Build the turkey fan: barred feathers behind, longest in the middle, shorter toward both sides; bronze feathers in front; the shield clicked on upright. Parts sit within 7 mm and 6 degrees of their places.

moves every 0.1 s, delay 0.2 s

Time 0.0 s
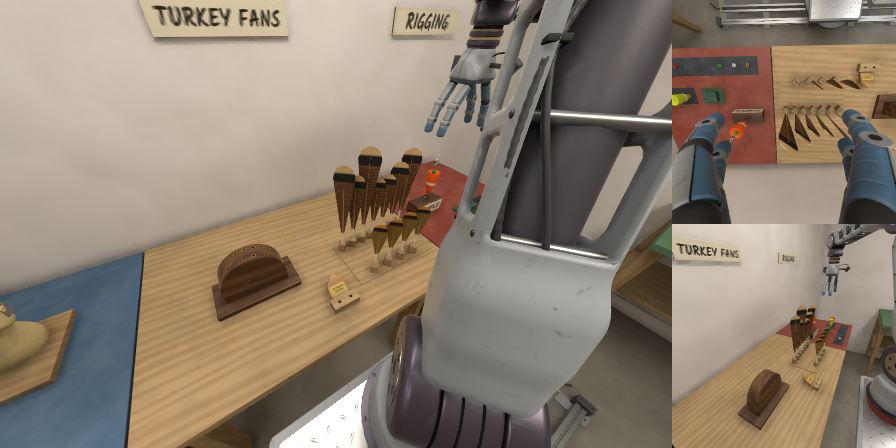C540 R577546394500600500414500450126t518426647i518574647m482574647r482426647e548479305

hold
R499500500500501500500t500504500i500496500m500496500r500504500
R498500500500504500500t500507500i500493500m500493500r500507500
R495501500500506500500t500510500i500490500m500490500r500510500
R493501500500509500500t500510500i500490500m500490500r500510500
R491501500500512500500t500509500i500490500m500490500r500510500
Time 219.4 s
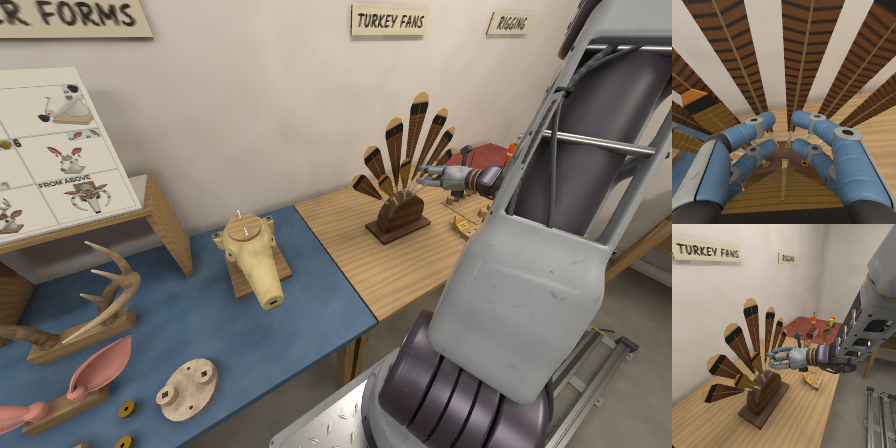C540 R576591415448532579585519549017t518483646i518517646m482517646r482483646e575495320

R501504498495499497500
R501503498495499497500
R500502498496499498500
R500502498498499499500
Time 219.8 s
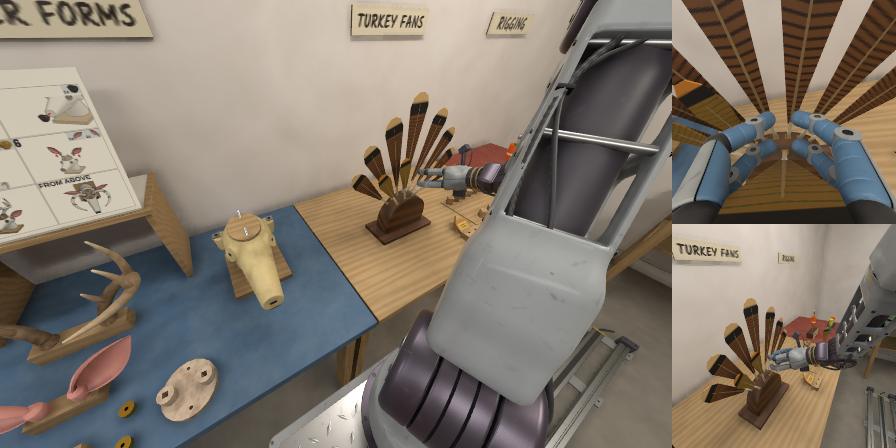C540 R576593414448541575585519548017t518483646i518517646m482517646r482483646e574493319

R500501499499499499500
hold
hold
hold
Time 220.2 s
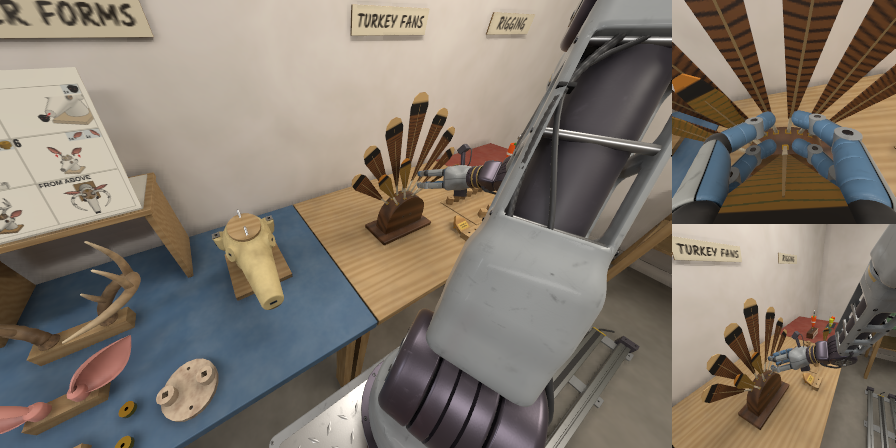C540 R576594413448544573585519549017t518483646i518517646m482517646r482483646e573493319

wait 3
R500501500499500500500
R500501500499500499500
R500501499498500499500
R500501498497500498500
R501502498497499498500
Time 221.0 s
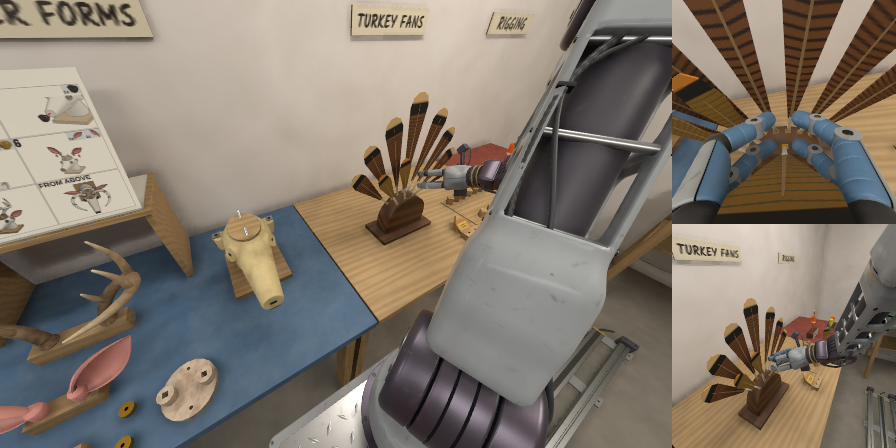C540 R576594413449545573585519548017t518483646i518517646m482517646r482483646e573493318

R501502499497499498500
R501503499497499498500
R500502498497499499500
R500502499498500499500
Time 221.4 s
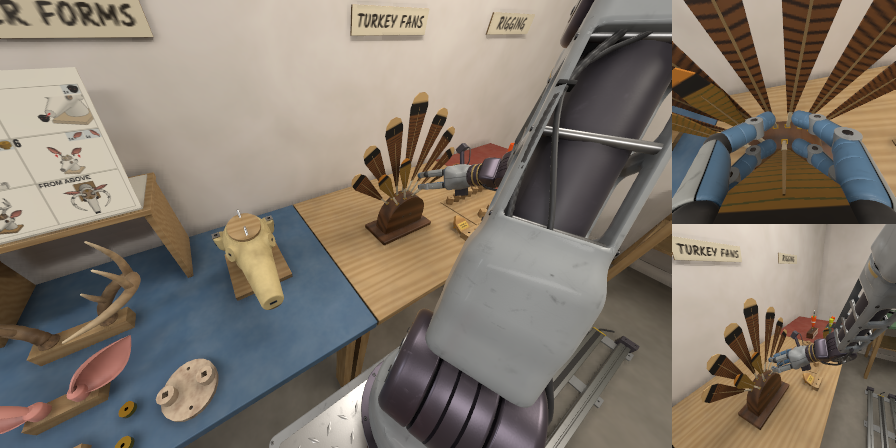C540 R577595412449550570585519548017t518483646i518517646m482517646r482483646e572492318

R501501499499500499500
hold
hold
hold
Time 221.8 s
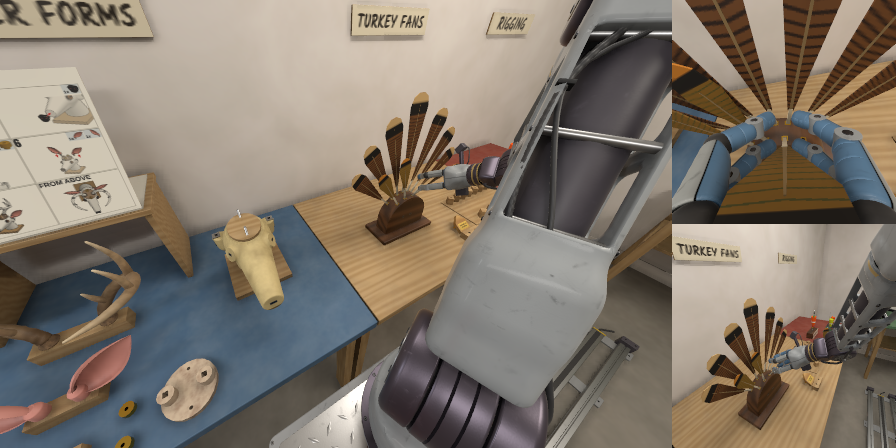C540 R577596412449552569585519548017t518483646i518517646m482517646r482483646e572492318

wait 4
Rt500503500i500497500m500497500r500503500
Rt500504500i500495500m500495500r500504500
Rt500504500
Rt500504500i500495500m500495500r500504500
Rt500504500i500495500m500495500r500504500
Rt500504500i500495500m500495500r500504500
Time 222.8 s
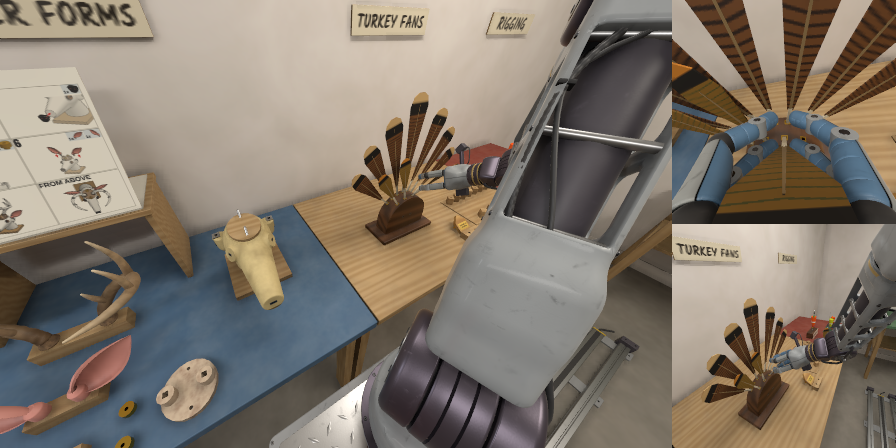C540 R577596411449552569585519548010t518487646i518513646m482513647r482486646e572492318

Rt500504500i500495500m500495500r500504500
Rt500504500i500495500m500499500r500504500
Rt500504500m500500499r500499500
Rt500502499i500496498m500494497r500504498
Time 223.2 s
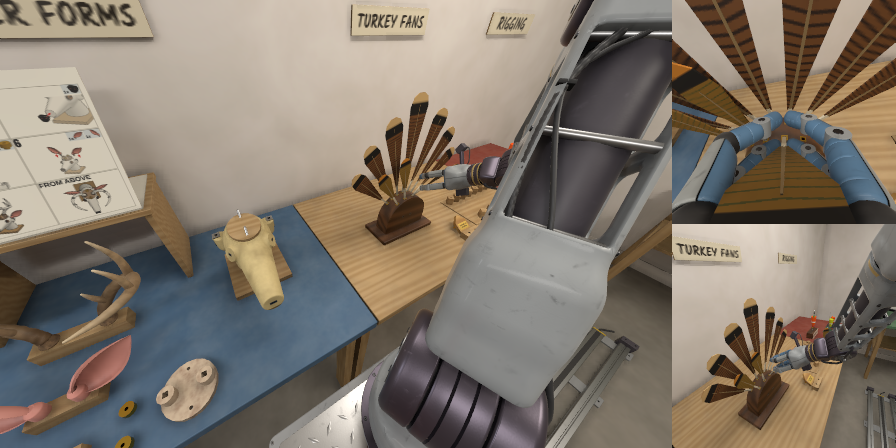C540 R577596411449552569585519548000t518492646i518508647m482509647r482489646e572492318

Rt500503498i500493496m500491496r500507497
hold
Rt500505498i500493497r500507498
Rm500492498
hold
R500500501499500500500m500491497
hold
R499500501498500499500r500507497
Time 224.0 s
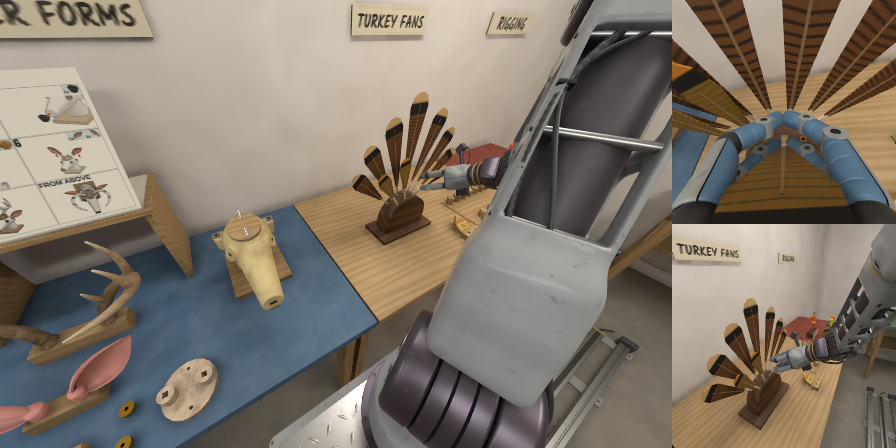C540 R577596411449552569585519548000t518493646i518506646m482508647r482490647e572492318

R499499501498499498500t500504498
R499499502497499498500
R499499503496499498500
R498498504496499498500
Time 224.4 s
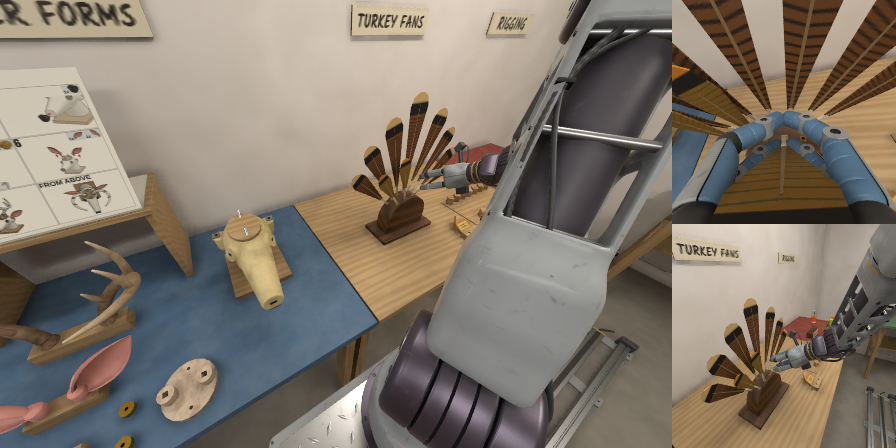C540 R577596412450555567585519549000t518493646i518506646m482508647r482490647e571491318

R498498504495499497500
R497498504495499497500
R497499504495499497500
R498499504494499497500
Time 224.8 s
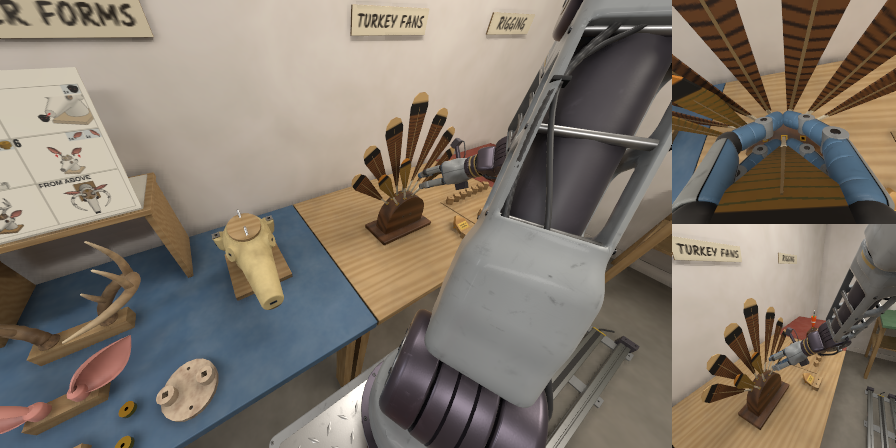C540 R576595413451562562585519548000t518493646i518506646m482508647r482490647e569491318

R497499504494499497500
R497499504494499497500
R498499504494498497500
R498500504495498497500
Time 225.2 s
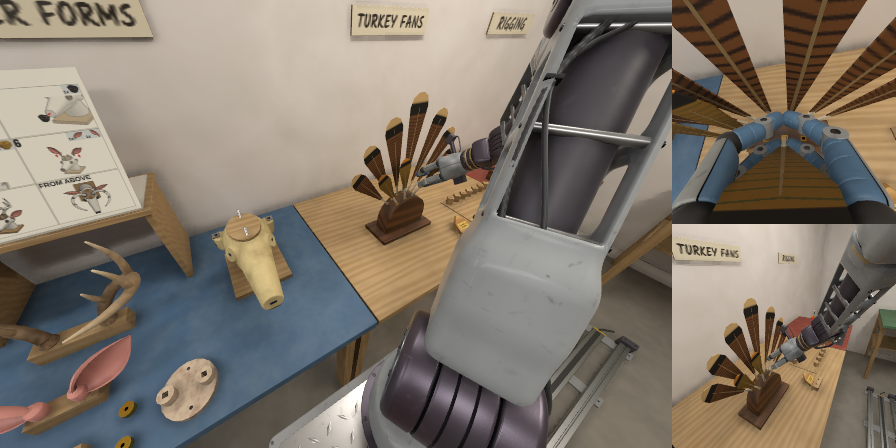C540 R575595415453569556586519548000t518493646i518506646m482508647r482491646e567490318

R498500504496499497500
R498500503496500498500
R499500502497500499500
R499500502497499499500
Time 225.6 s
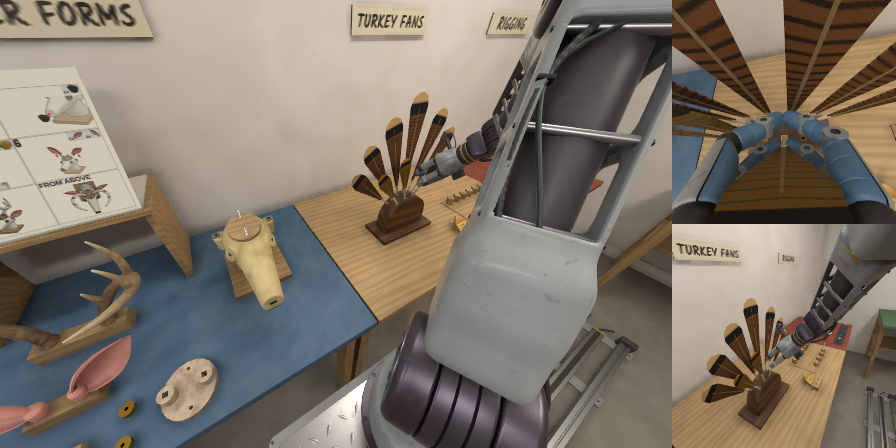C540 R574595416456574550586518548000t518493646i518506646m482508647r482491646e565490320

R499500502498499499500
R499501501
hold
hold
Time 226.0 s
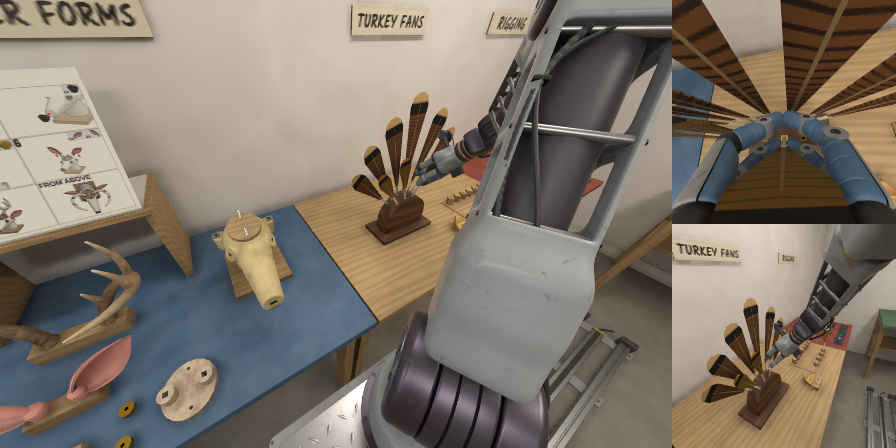C540 R574595417456577547585519548000t518493646i518506646m482508647r482491646e565491321

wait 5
R499500501
hold
hold
R499500501501500501500
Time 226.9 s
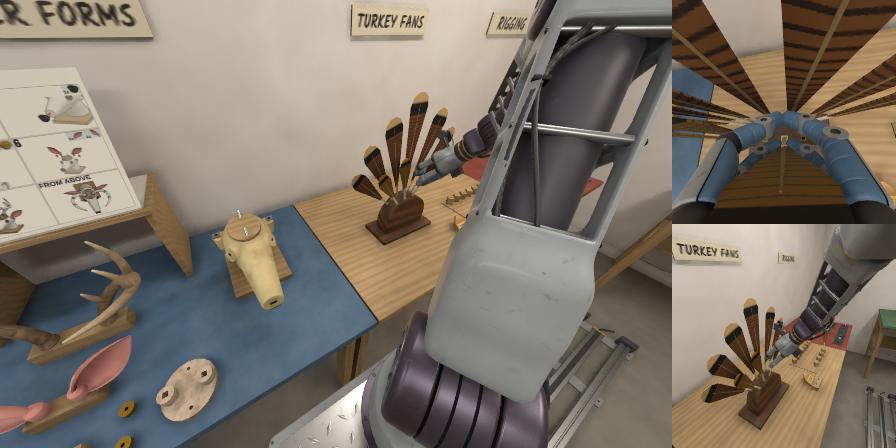C540 R574595417456577547585519548000t518493646i518506646m482508647r482490646e565491321

R499500501502501501500
R500500500503501501500
R500500500504501502500
R500501501504501503500
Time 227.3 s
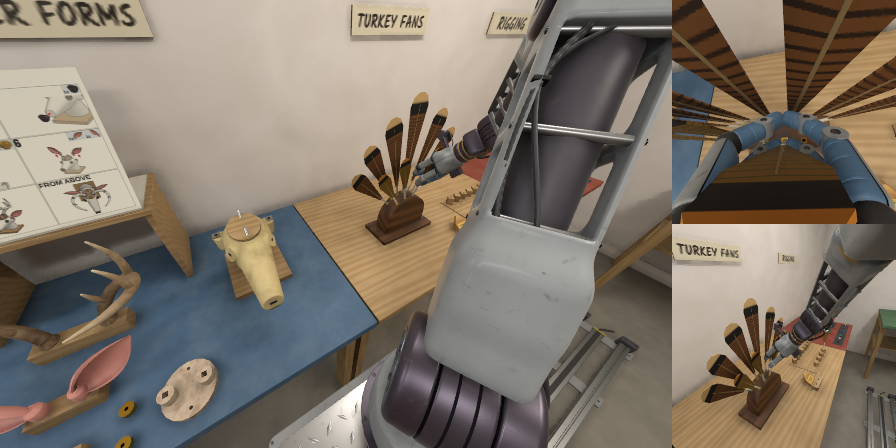C540 R573595417456576549586519548000t518493646i518506646m482508647r482490646e565491321

R499501501505501503500
R499501501506501503500
R499501501506501503500
R500501501506501504500
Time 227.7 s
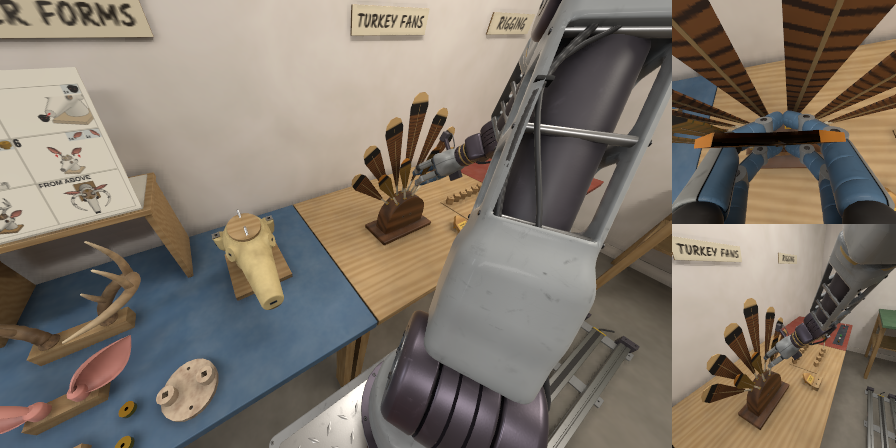C540 R573595418454570554586519548000t518493646i518506646m482508647r482490646e566491320

R500500500506501504500
R500500500506501503500
R499501501506501503500
R499502501505502503500
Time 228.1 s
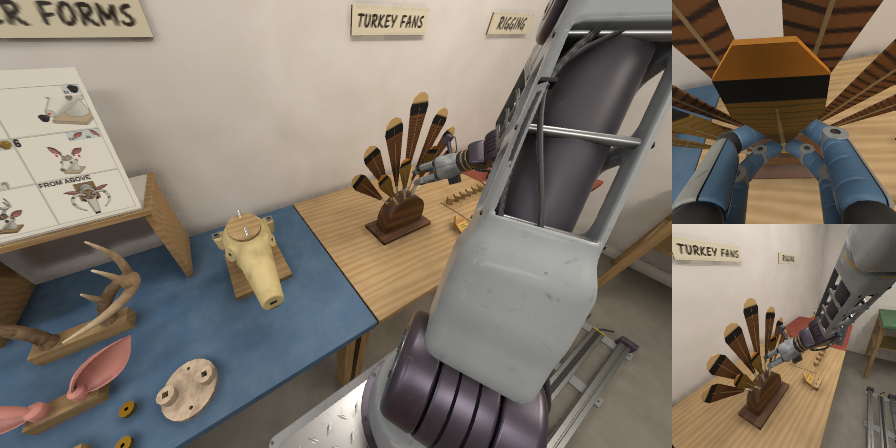C540 R573595418451563561585519549000t518493646i518506646m482508647r482490646e567491320

R500501500504502503500
R500500500504501503500
R500501500504500502500
R499501500503500502500
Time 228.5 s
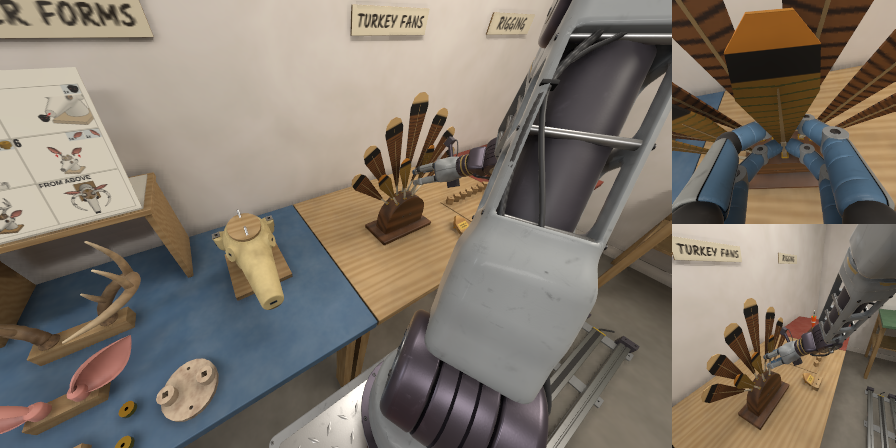C540 R573595419450556566586519548000t518493646i518505646m482508647r482491646e569492321

hold
hold
Rr500506498
hold
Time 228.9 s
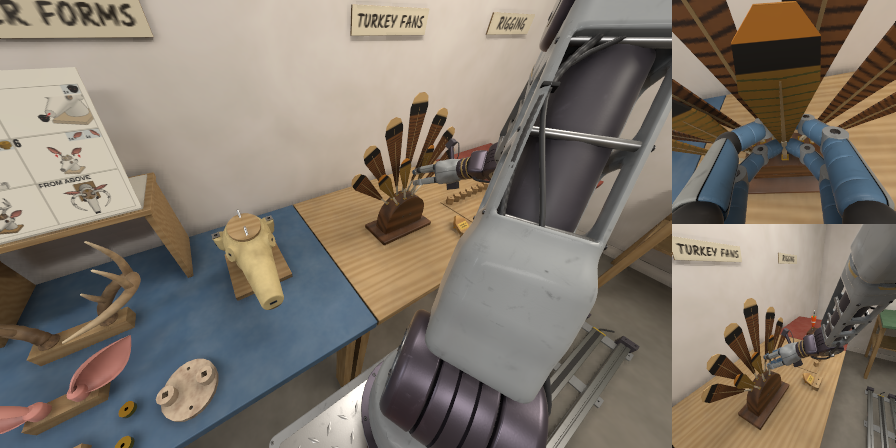C540 R573595419449553568585519549000t518493646i518505646m482509647r482491646e570493321

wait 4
R499502500
R499504500
R499505499
R499505499
R499505499m500490496
